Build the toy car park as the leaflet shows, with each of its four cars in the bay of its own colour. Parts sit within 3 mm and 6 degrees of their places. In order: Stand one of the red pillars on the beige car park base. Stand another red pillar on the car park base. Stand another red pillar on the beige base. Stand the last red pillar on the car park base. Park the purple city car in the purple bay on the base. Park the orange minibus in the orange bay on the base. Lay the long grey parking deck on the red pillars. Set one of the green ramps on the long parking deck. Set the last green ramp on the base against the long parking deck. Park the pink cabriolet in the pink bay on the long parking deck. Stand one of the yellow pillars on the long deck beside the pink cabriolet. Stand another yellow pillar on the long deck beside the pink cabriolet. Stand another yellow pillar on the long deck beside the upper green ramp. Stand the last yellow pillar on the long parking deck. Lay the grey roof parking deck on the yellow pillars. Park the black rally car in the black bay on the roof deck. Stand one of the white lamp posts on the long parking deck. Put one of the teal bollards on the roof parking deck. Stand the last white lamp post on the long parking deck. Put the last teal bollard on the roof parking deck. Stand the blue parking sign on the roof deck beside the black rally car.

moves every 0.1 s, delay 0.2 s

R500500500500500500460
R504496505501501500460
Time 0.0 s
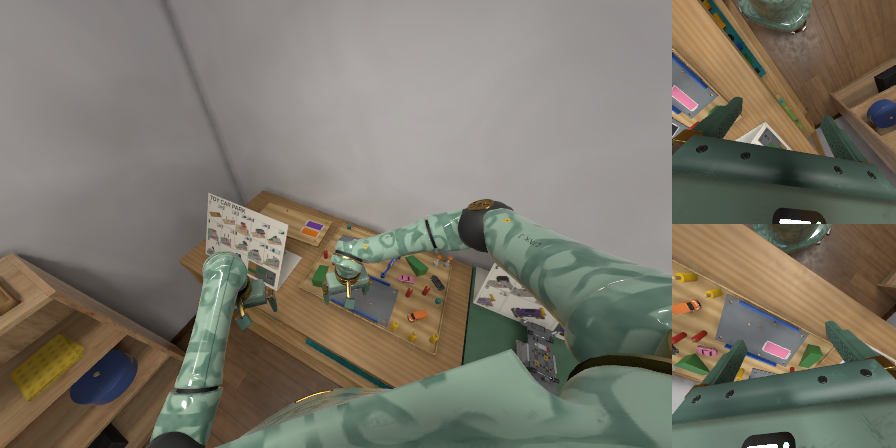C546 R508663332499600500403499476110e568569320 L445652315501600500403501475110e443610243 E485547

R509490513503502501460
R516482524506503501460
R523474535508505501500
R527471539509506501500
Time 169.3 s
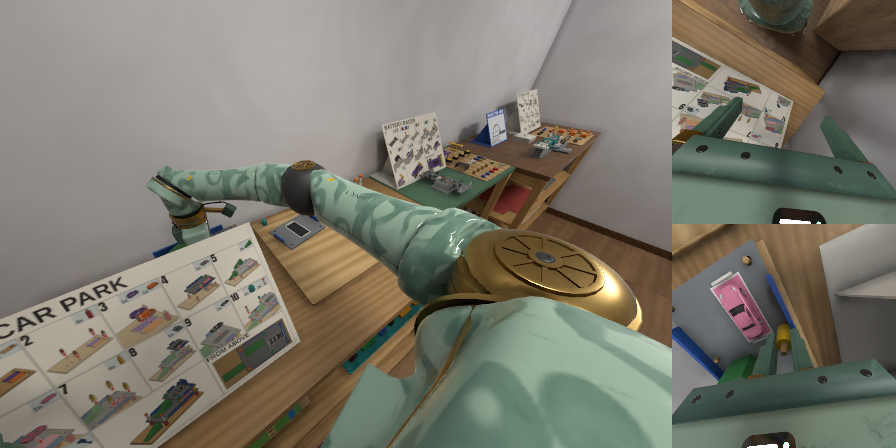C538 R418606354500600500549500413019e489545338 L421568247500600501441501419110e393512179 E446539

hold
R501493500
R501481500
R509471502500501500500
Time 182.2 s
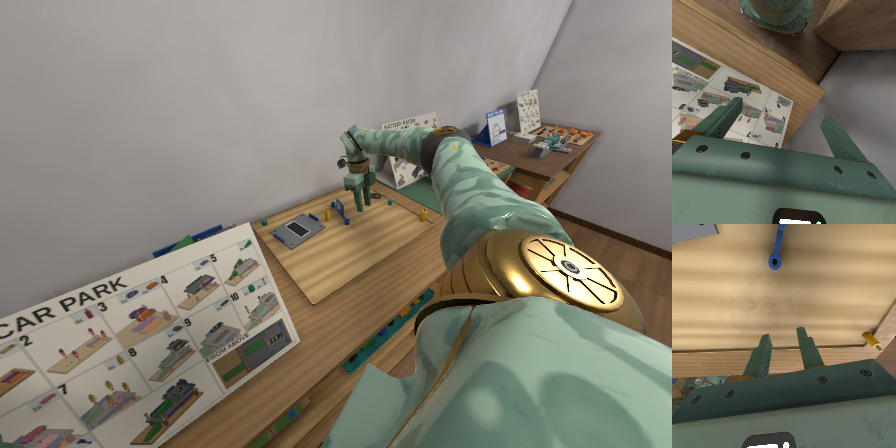C538 R527603409518598488557500582036e554536354 L421568247500600501441501419110e393512179 E446539

R556506516500465497500
R555505515500463496500
R555505516501462496500
R555505515501462496500
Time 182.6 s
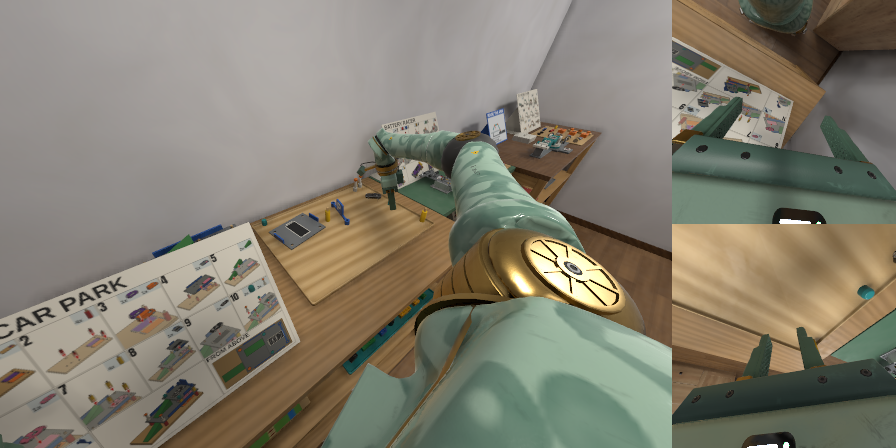C538 R553606417526596499507499600036e564537351 L421568247500600501441501419110e392512179 E446539

R554505514501464496500
R544504511501471497500
R531503508501480498500
R516501505501489499500
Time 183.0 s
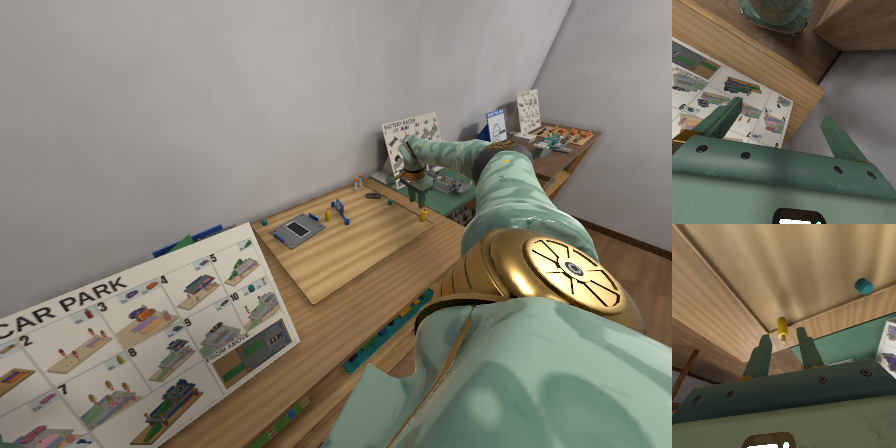C538 R577608424528595516452499588036e577540346 L421568247500600501441501419110e392512179 E446539

hold
R500499500
R500499500500500500500
hold
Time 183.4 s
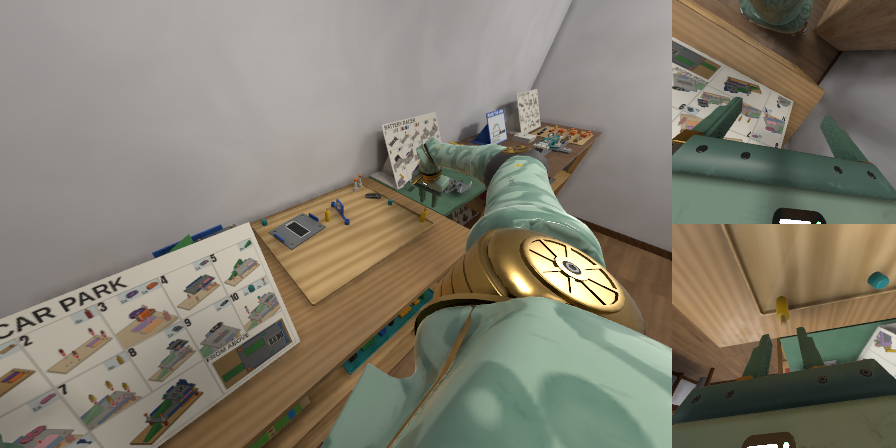C538 R586609426526594522436499577036e581541343 L421568247500600501441501419110e392512179 E446539

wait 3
R500500499
hold
R500499499
hold
hold
R499508500500500501500
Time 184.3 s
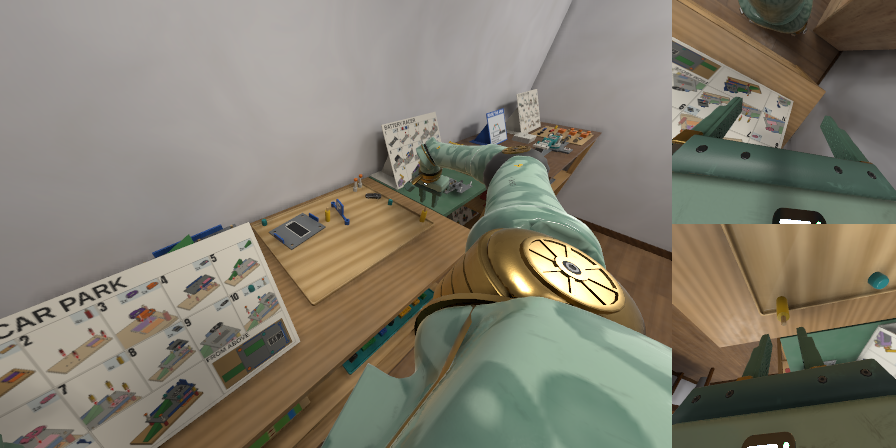C538 R586609426526594522436499577036e581541343 L421568247500600501441501419110e393512179 E446539

R498516501501501502500
R498522501
R500523500500500500500
R500519500
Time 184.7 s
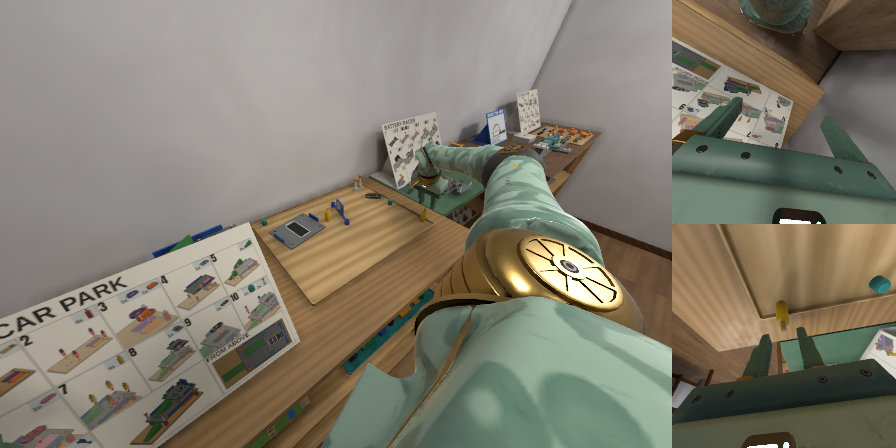C538 R585613426525594523437498577036e579541344 L421568247500600501441501419110e393512179 E446539

R500513499
R500508499
R500505500
R500503500
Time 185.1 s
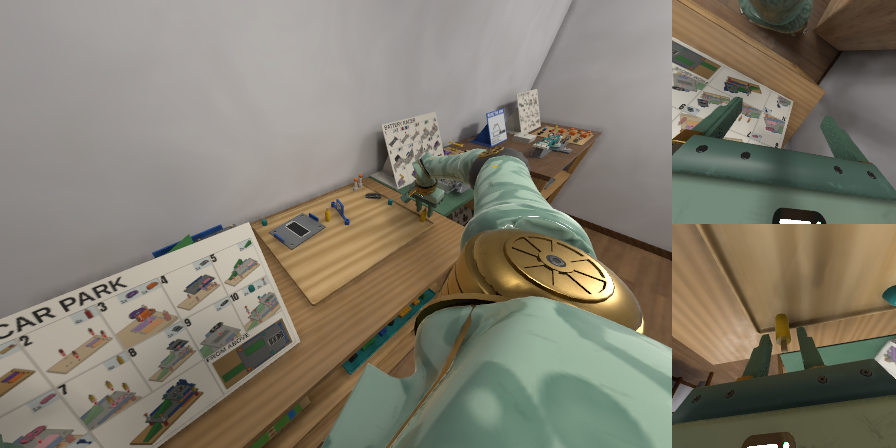C538 R585621426525594523437498577036e575542346 L421568247500600501441501419110e393512179 E446539

R500502499
hold
R501500500
R501500500500500500464
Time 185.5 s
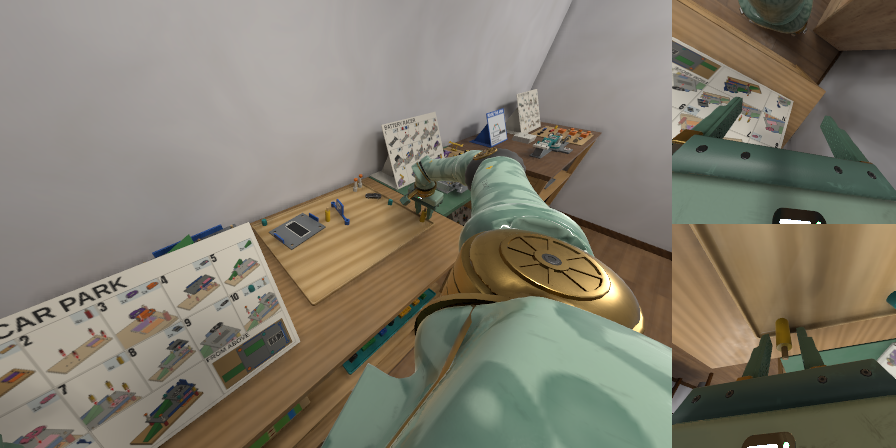C538 R585623426525594523437498577036e574542347 L421568247500600501441501419110e393512179 E446539

hold
hold
hold
hold
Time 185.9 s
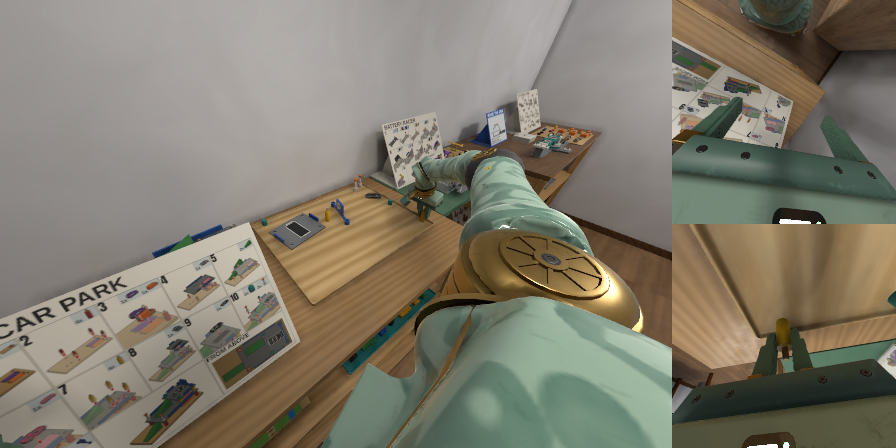C538 R585623426525594523437498577019e574543347 L421568247500600501441501419110e393512179 E446539

hold
R497487500
R491474499
R476467496500498500500
R460466495499496499500
R451468495499496499500
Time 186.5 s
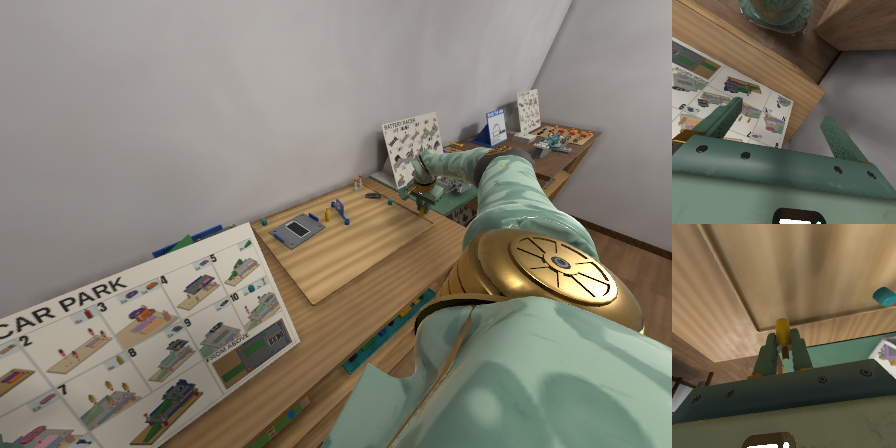C538 R582616426525594523436498577019e577541346 L421568247500600501441501419110e392512179 E446539

R449472495499496499500
R459478496500496500500
R471485497500497500500
R486493498
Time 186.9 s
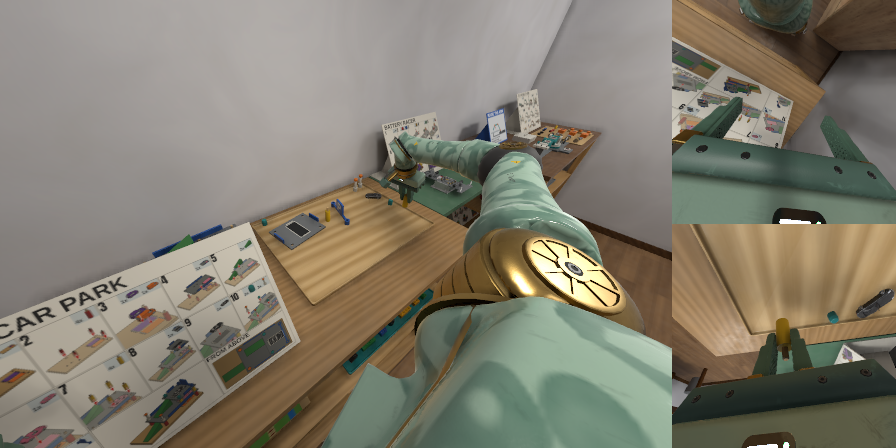C538 R562603424524594524431499573019e578539345 L421568247500600501441501419110e393512179 E446539

R495498499
hold
hold
hold
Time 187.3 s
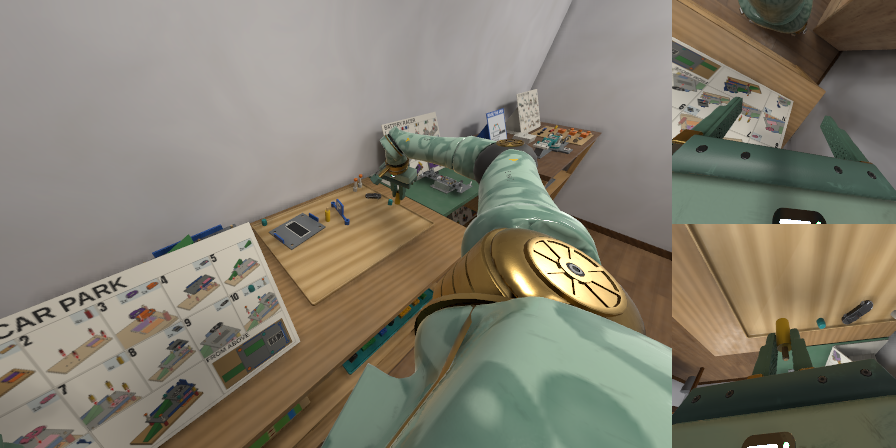C538 R556601423524594524430499571019e576539346 L421568247500600501441501419110e393512179 E446539

B500499508
B499497522
B498495537
B497493550
B497492561
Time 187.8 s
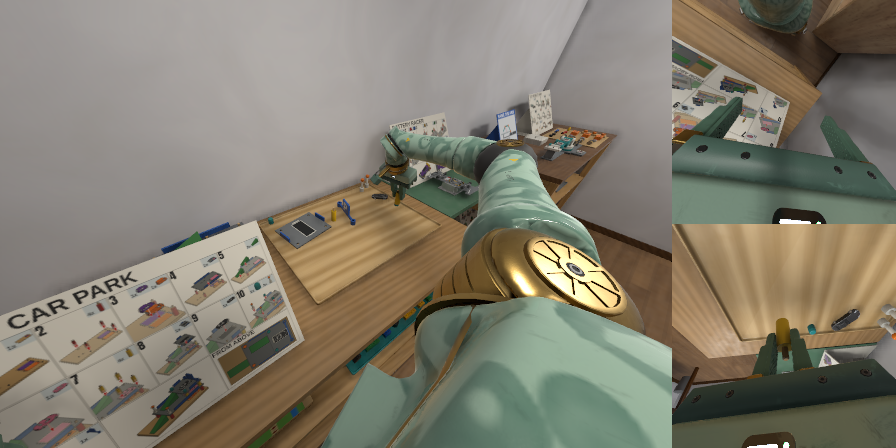C538 R556601423524594524430499571019e578539345 L421568247500600501441501419110e392512181 E446539

B497491567
B496490570
B496491569
B497492563
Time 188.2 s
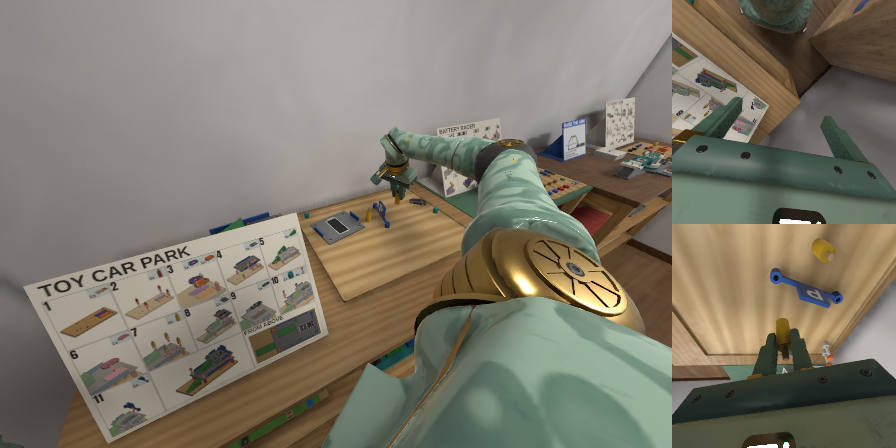C538 R556601423524594524430499571019e580539344 L421568247500600501441501419110e391512182 E446539

B497493553
B498494541
B499496525
B499499510
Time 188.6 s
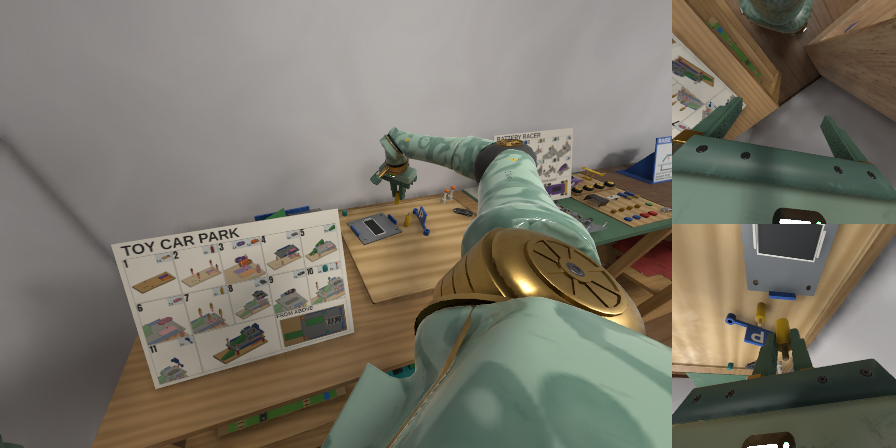C538 R556601423524594524430500571019e578538345 L421568247500600501441501419110e392512181 E446539

hold
hold
hold
R498500500
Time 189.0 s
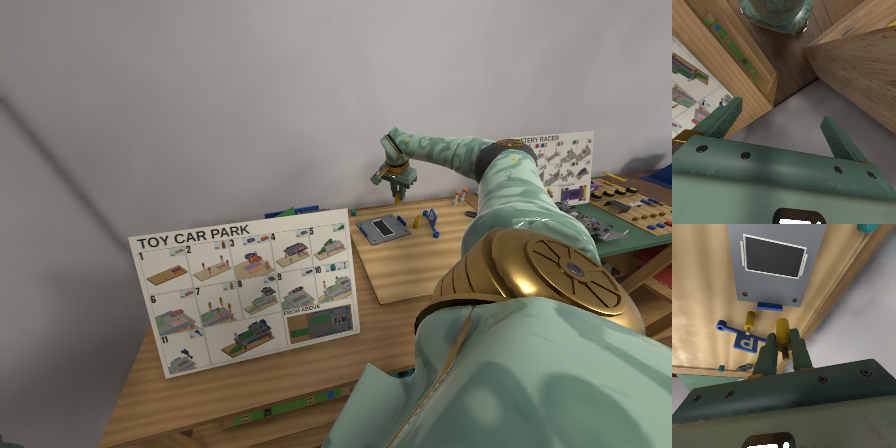C538 R556601423524594524430499571019e576539346 L421568247500600501441501419110e393512179 E446539

R487498498500499500500
R473495497500497500500
R456493495500496500500
R443492494500495500500
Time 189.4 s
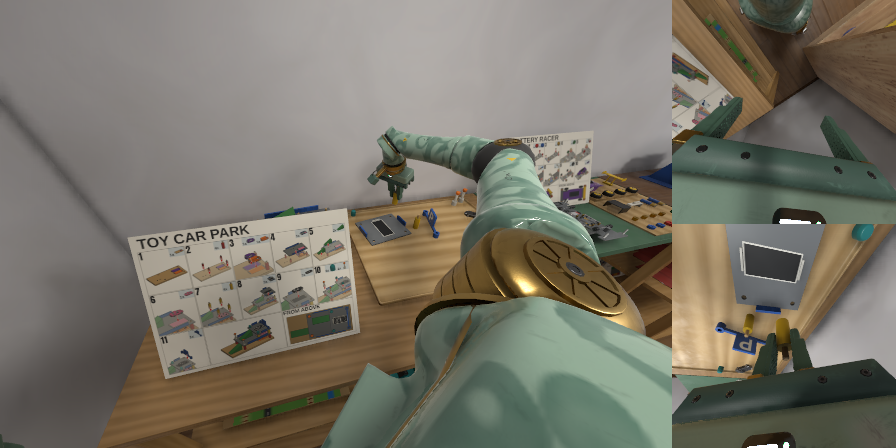C538 R552600423523594524429499571019e576538346 L421568247500600501441501419110e392512179 E446539

R437491493499494500500
R435491493499494500500
R435491493500495500500
R436490493500495500500
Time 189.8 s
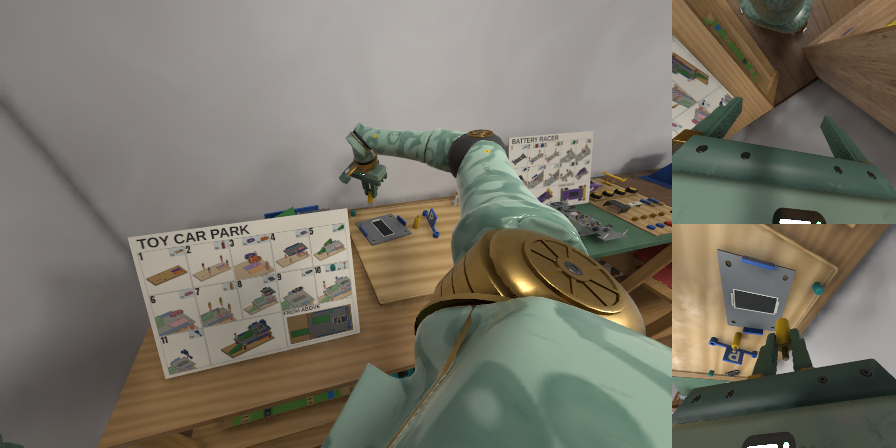C538 R528597420522594526424500565019e565536351 L421568247500600501441501419110e393512179 E446539

R436490493500494500500
R435490492500494500500
R435490492501494501500
R437492492501495501500
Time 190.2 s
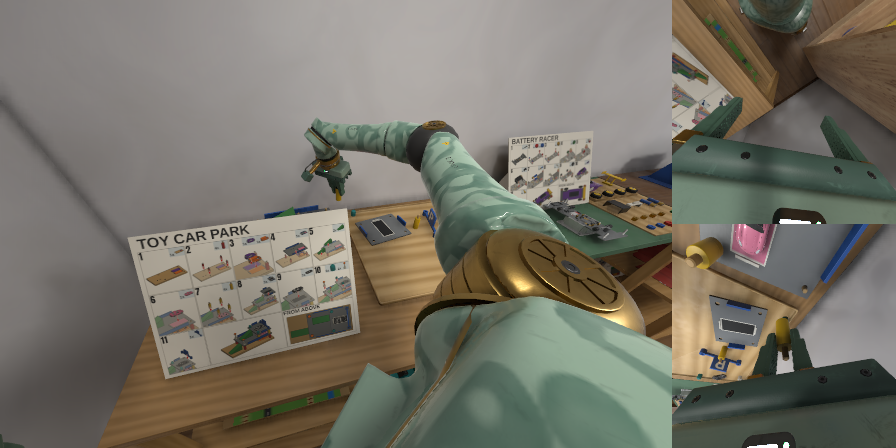C538 R499593417520594527419501558019e546533355 L421568247500600501441501419110e393512179 E446539

R444505493500495500500
R453519494500495500500
R472525497
R491524500
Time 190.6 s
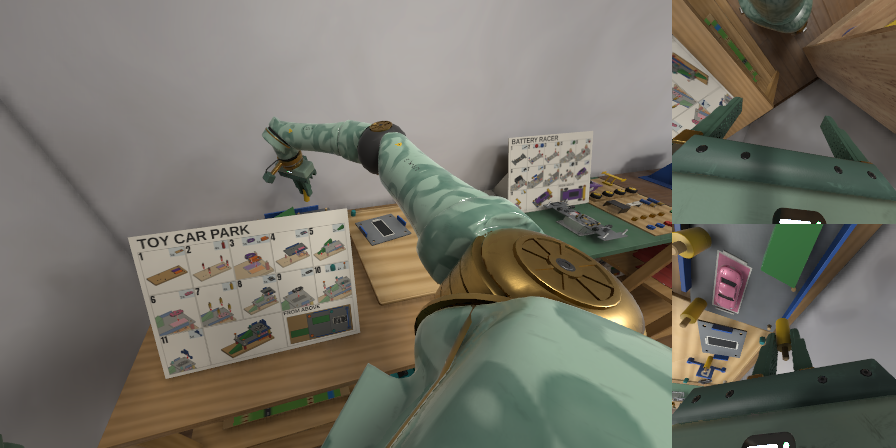C538 R473593414518594528415501552019e523533354 L421568247500600501441501419110e393512179 E446539

R501515501
hold
hold
hold
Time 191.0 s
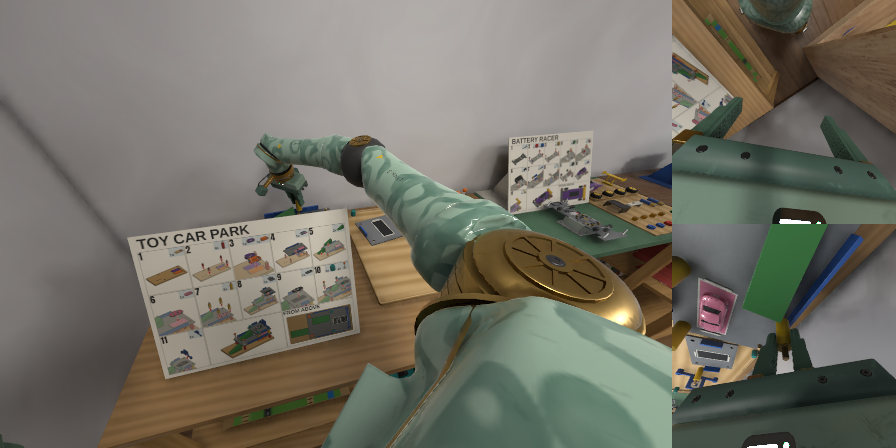C538 R468601414517594529414500551019e515539352 L421568247500600501441501419110e392512179 E446539

hold
R501500500
R500502499
R498504499501500501500
R498504499
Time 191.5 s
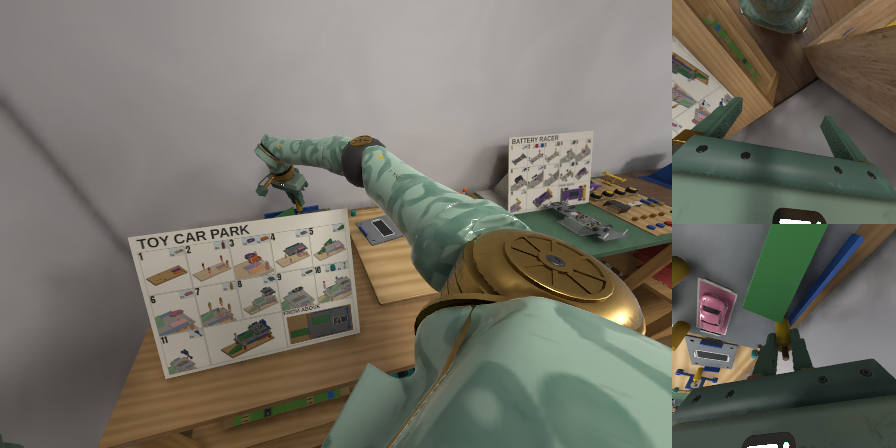C538 R469601414517594529414500551019e515539352 L421568247500600501441501419110e393512179 E446539

R499504499501500501500
R499504499
R500503499
R501502499
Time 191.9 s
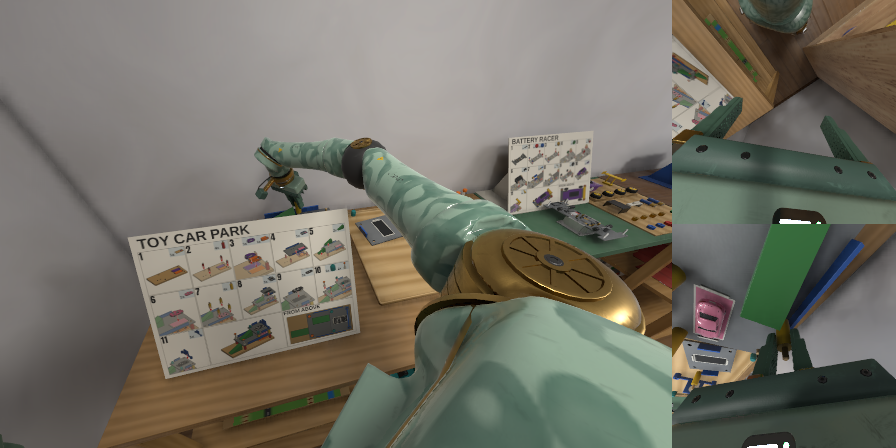C538 R468603413516594530414498551019e515540353 L421568247500600501441501419110e393512179 E446539

R501502500
R500502500
R500502500
R501503500
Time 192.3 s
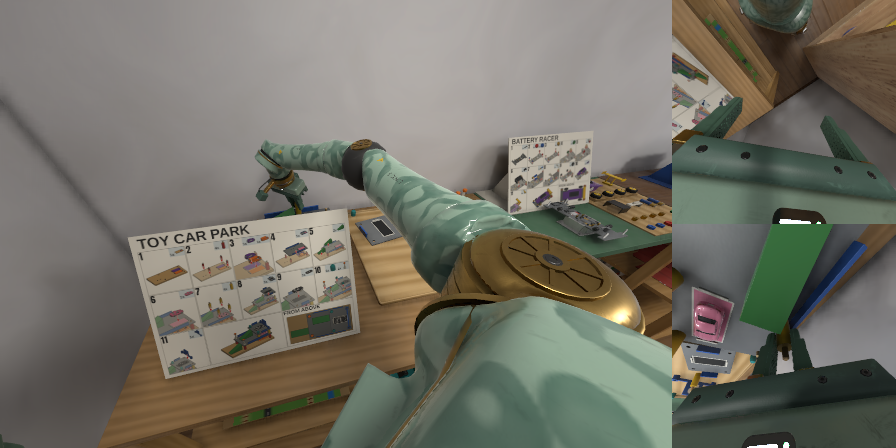C538 R468605413516594530414498551019e515541353 L421568247500600501441501419110e393512179 E446539

R501504499
hold
R500501500
hold
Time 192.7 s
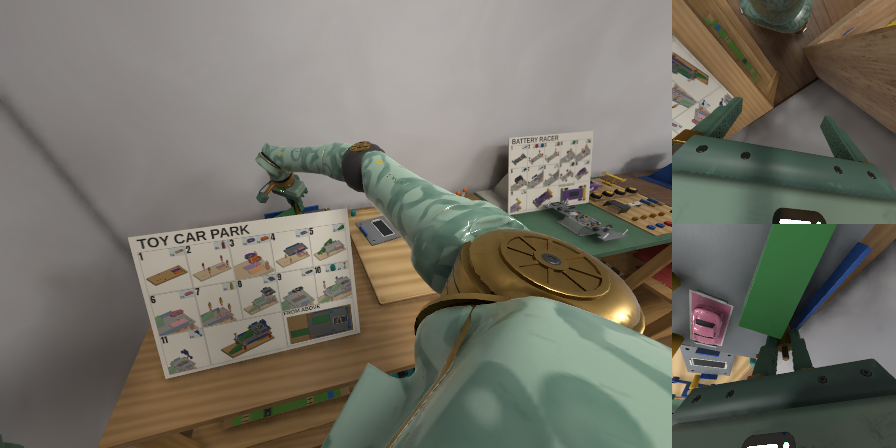C538 R468606413516594530414498551019e515542352 L421568247500600501441501419110e393512179 E446539

hold
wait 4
R499499500
hold
hold
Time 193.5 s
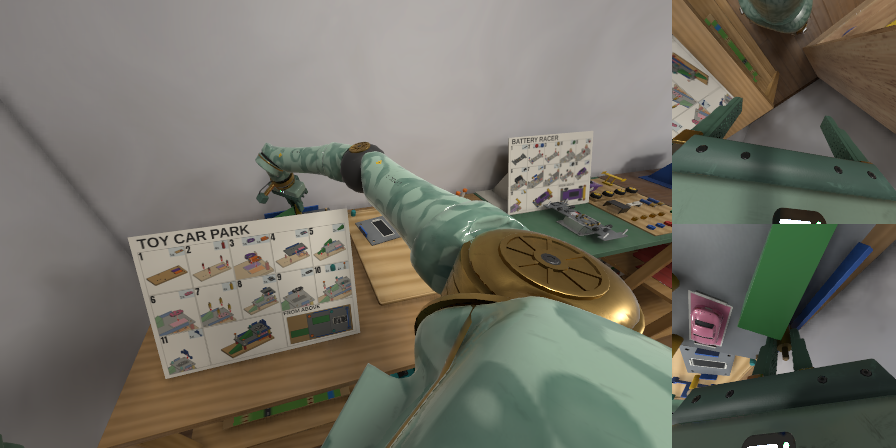C538 R468607413516594530414498551019e515542352 L421568247500600501441501419110e393512179 E446539

hold
R501500500500500500510
hold
hold
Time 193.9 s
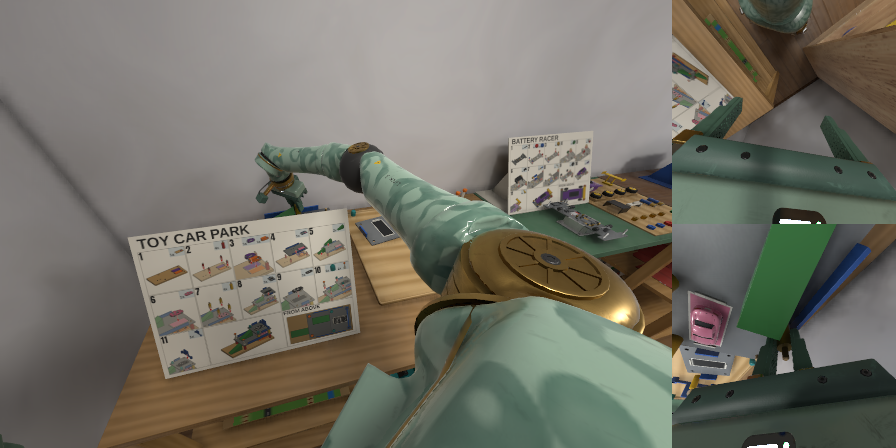C538 R467607413516594530414499551020e514542352 L421568247500600501441501419110e393512179 E446539

R500499499
R500494499
R500482500
R505471500
R518462500500502500500
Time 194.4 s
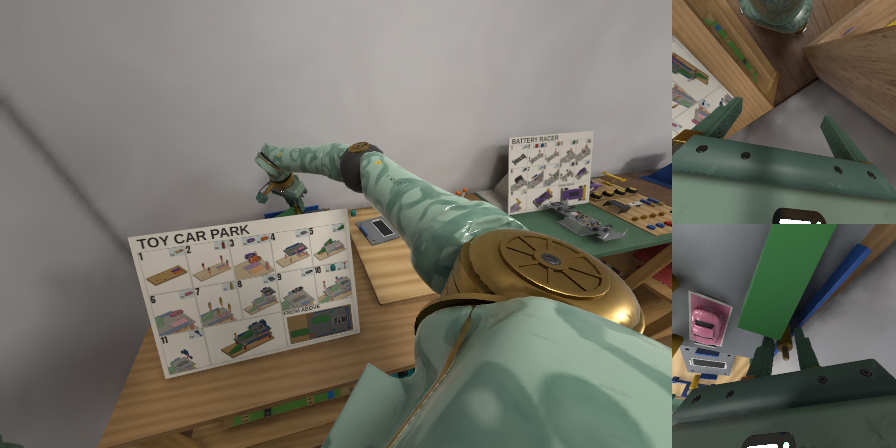C538 R467606413516594530414499551029e515541352 L421568247500600501441501419110e393512179 E446539

R534466500499503500507
R551485501499505500500
R562504502499506499500
R565511501499506499500
